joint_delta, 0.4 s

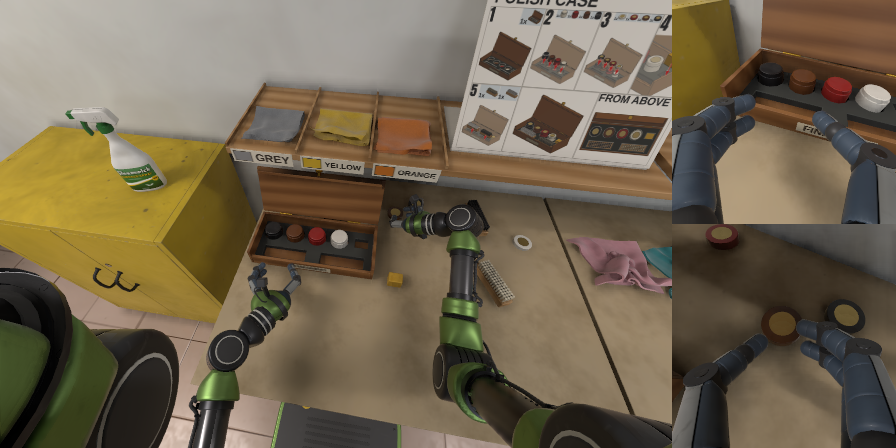R joints 4 15 93 52 -90 43, 678 -126 841, 72 29 -63, 48 -87 15, 29, tips 0 -25 146, 12 20 147, -12 23 146. L joints 9 -46 138 65 -41 33, 403 214 890, 92 21 -33, 22 -98 1, 56, tips 0 37 145, 12 -36 147, -12 -36 147. Torso joints 534. Base. Camera 105 10 1531, 59 9 -80, 14 -99 0

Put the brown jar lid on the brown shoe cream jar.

R502486479540567419537t500482500i500521500m500519500 L500500500500500500499t500499500i500500500m500500500
